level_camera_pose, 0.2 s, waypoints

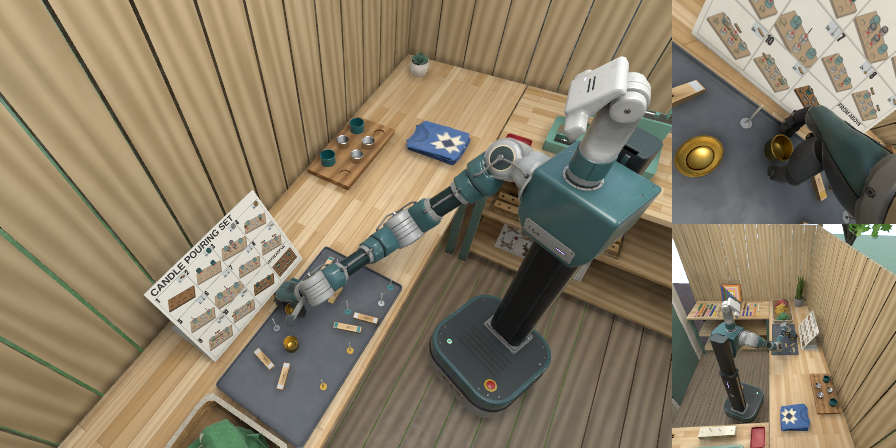R -208 1156 569, 1 100 -1, -85 1 52, 56, tips 15 11 125, 23 82 125, 6 82 125, -10 40 66, -22 39 59. Base. Camera 1187, -5 79 61, 100 6 0
R448789392501600499415501552056t500500500i500500500m500500500r500500500l500500500 B500500500

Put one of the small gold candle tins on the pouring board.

R448789392501600499415501552047t500505500i500495500m500495500l500500499
